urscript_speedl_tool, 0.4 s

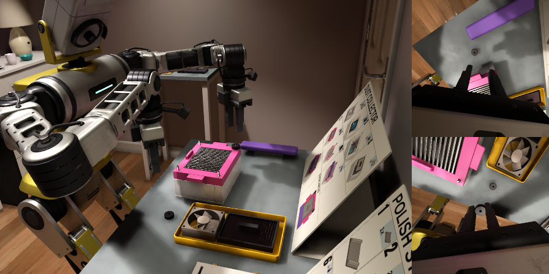R -149 421 748, 0 100 0, 29 0 -96, 22. L 64 419 964, 0 100 0, 52 0 -85, 37. Base. Camera 1351, -2 43 90, 100 6 0

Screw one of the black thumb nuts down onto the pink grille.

speedl(in_tool([0.058, -0.031, -0.004, 0.00, 0.01, -0.29]), a=5) # right
rq_move(214) # right
speedl(in_tool([0.013, -0.028, 0.039, -0.01, 0.00, -0.71]), a=5) # left
rq_move(170) # left
set_base([0.000, 0.000, 0.000])
